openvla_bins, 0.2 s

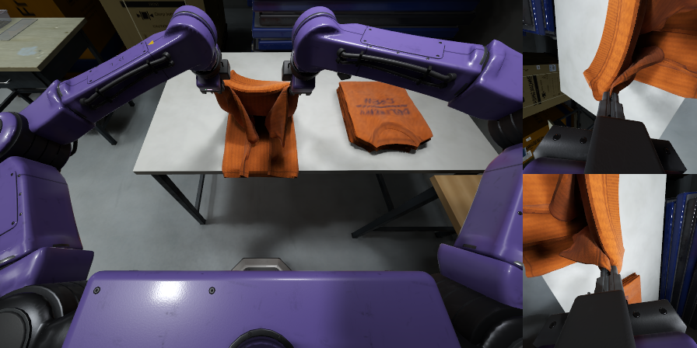R 95 -244 543, 0 -7 100, 0 -100 -7, 4. L -120 -250 546, 0 -8 100, -1 100 8, 3. Base. Head 0 60. Camera 588, 0 -50 -87

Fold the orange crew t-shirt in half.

128 150 132 128 128 128 0 128 149 132 128 128 128 2 128 128 128 128 128
